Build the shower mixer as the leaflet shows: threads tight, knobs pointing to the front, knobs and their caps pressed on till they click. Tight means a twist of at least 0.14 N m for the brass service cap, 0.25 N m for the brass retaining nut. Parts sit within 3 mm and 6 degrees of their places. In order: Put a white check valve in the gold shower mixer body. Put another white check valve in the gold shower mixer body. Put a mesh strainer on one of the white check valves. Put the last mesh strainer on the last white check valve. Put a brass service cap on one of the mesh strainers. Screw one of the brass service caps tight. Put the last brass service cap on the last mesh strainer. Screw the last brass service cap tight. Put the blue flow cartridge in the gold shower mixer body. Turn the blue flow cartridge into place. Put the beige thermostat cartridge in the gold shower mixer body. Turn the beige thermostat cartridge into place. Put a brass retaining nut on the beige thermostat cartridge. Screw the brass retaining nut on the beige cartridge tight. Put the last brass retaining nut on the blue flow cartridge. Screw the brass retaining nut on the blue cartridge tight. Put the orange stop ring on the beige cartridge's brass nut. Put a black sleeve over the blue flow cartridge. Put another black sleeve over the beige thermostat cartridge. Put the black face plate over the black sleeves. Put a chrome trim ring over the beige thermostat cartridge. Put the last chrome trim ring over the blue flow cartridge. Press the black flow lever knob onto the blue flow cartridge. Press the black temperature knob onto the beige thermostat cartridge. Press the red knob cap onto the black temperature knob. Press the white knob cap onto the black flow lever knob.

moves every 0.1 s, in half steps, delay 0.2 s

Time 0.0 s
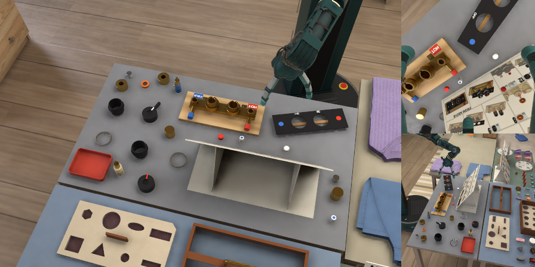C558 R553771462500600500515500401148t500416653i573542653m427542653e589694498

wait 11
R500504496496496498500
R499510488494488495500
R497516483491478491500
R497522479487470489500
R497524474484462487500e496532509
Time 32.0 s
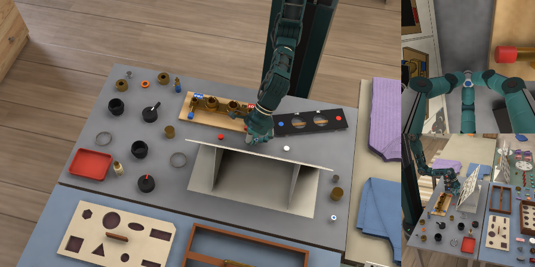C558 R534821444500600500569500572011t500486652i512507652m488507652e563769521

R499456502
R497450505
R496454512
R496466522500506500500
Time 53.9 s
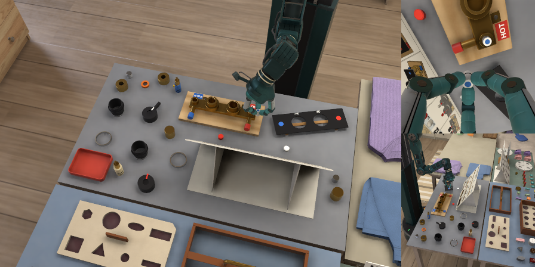C558 R532797460501600500591499542010t500487651i511507652m488507652e563770524

R403512547502530501500i492493495m508493495
R403512547502532501500i492493495m508493495
R402512549501532503500i492493495m508493495
R403514550501530503500i492493495m508493495
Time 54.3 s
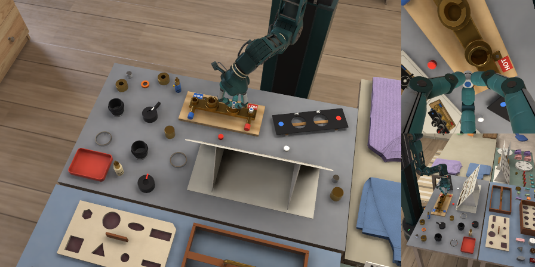C558 R512800470501600500598499522010t500487651i511507652m488507652e562770525

R403514550501530503500i492493495m508493495
R405514547501530503500i492493495m508493495
R411516543501528503500i492493495m508493495
R433522531502520501500i492493495m507493495
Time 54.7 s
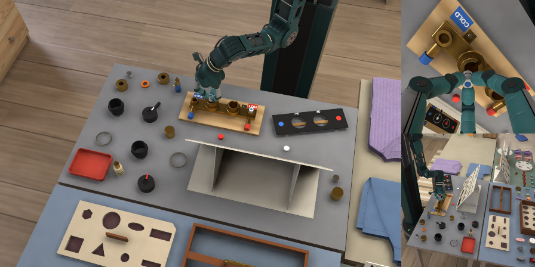C558 R492803481501600500600499500010t500487651i511506652m488507652e557769522

R466528514i492493495m507492495
R490522502i492493495m507492495
R501512498i492493495m507492495
R501502498499500502500i492493495m507492495
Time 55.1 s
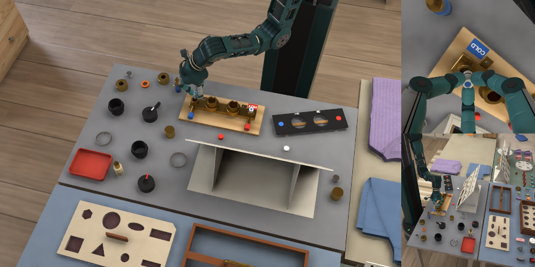C558 R481808486501600500599499488010t500487651i511506652m488507652e551768519

Ri492493495m507492495
Ri492493495m507492495
Ri492493495m507492495
Ri492493495m507492495
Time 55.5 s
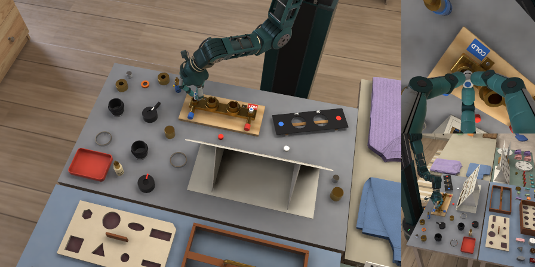C558 R481809486501600500599499488010t500487651i511506652m488507651e551768520

R499500497t500505497i496495497m504495497
R497500496i496495497m504495497
R496500496i496495497m504494497
R494502495t500505498i496495497m504494497
R496504496i496495497m504494497
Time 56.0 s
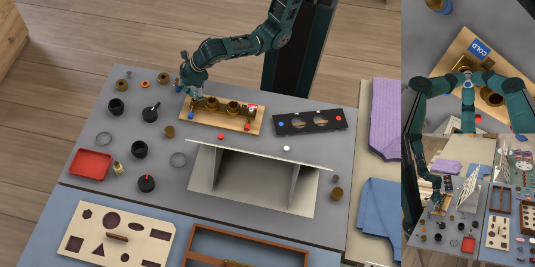C558 R481809486500600500599500488011t500487651i512507652m488507652e551768519

R497504496i496495497m504494497
R501506498i496495498m504494498
R500506500i496495498m504494498
R502508501i496495498m504494498
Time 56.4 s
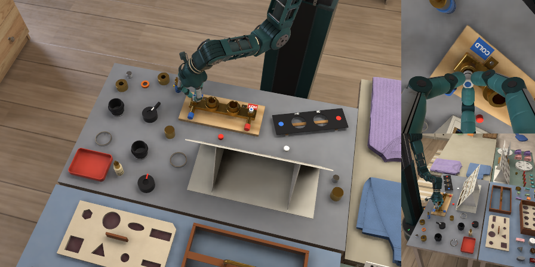C558 R480809485501600500599499488011t500487651i512507651m488507651e550768519

R500510500t500506498i495495497m505494497
R500512500t500506497i494494496m505494496
R498510499i494494496m506493496
R500506500t500505497i496495497m504494497
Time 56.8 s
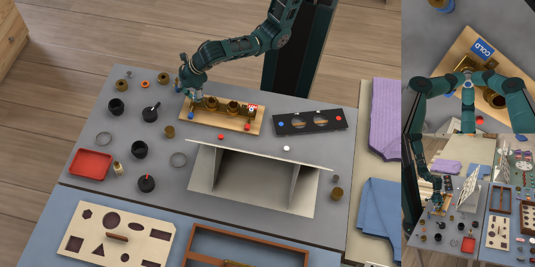C558 R480811485500600500599500488011t500487651i512507652m488507652e550768519

R500504500i496495497m504494497
Rt500505498i496495498m504494497
Ri496495498m504494497
Ri496495498m504494497
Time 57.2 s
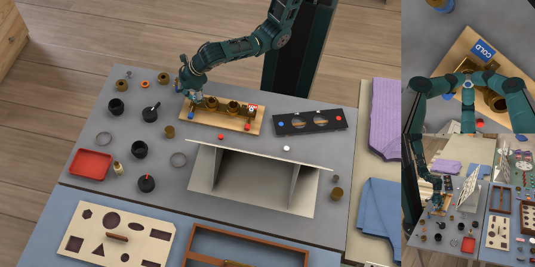C558 R480812485500600500599500488011t500487651i512507652m488507652e551768519

Rt500503499i498497499m502497499
Rt500500499i500500499m501500500
Rt500499500i501500500m499500500
Rt500498500i501501500m499501500
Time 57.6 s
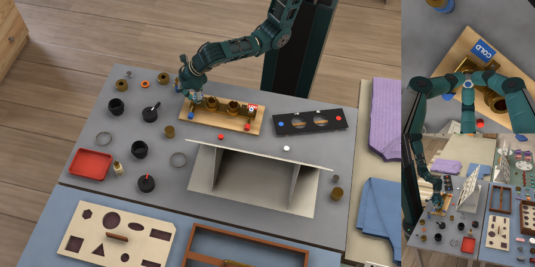C558 R480812485500600500599500488011t500487652i512507652m488507652e551768519

Rt500498500i502501500m498501500
Rt500497500i503502500m497502500
Rt500494500i506504500m494503500
Rt500494500
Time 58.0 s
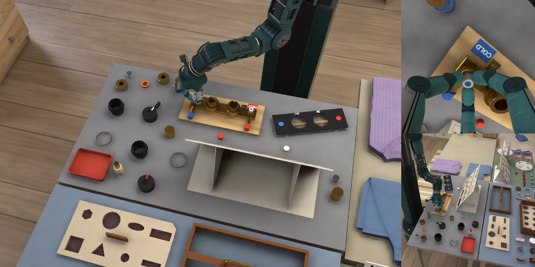C558 R480812485500600500599500488015t500484652i513508652m486508652e551768519

Rt500495500i505503500m496502500
Rt500497501
hold
Ri501500501
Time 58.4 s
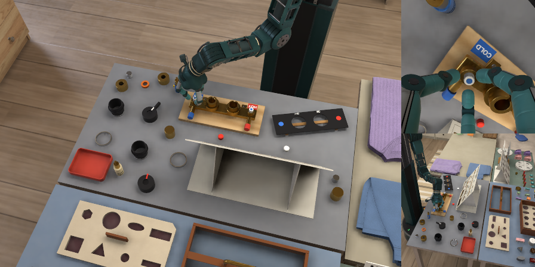C558 R480812485500600500599500488028t500478652i519511652m481511652e551768519

hold
Rm499500500
hold
R500492500
R499478497
R494456499
R488436505
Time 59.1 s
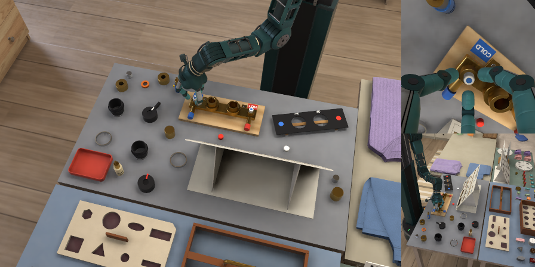C558 R480811485501600500599499488031t500476653i521512653m480512652e551768519

R467436521
R437456540
R413474553
R402482558
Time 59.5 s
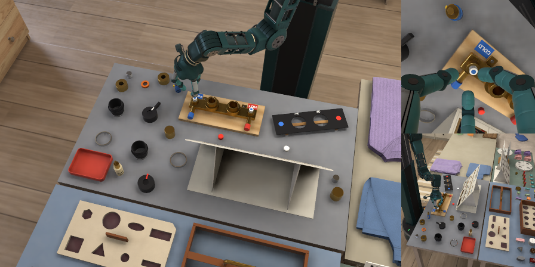C558 R475800488500600500599500488031t500476653i521512653m479512652e546767517

R399484559500502500500
R399490559
R402496558501504503500
R404498562501506503500
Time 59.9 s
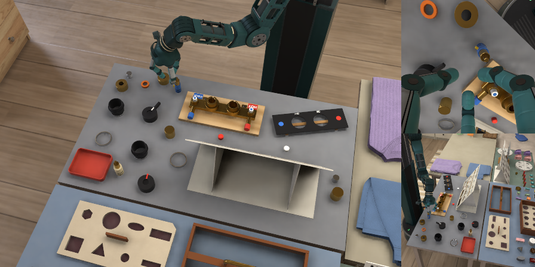C558 R455796499501600500599499488031t500476653i521512653m479512652e532763517

R404498562
R403500564501504503500
R403500559501504503500
R409498553501504503500
